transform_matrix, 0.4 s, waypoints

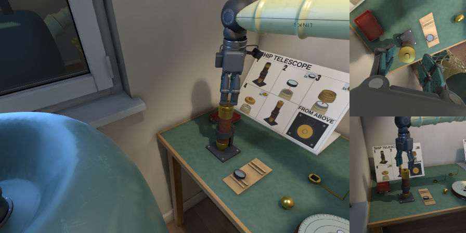R 628 77 1036, -1 0 -100, -85 -52 1, 67. Base. Camera 97 -186 1362, 59 56 -58, 66 -75 -5
matrix: 0.521 -0.854 -0.008 0.628 -0.854 -0.521 0.002 0.077 -0.006 0.005 -1.000 1.036; gripper: 0.067
base: 0.000 0.000 0.000

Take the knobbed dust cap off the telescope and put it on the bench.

matrix: 0.522 -0.853 -0.005 0.627 -0.853 -0.522 0.002 0.079 -0.004 0.004 -1.000 1.011
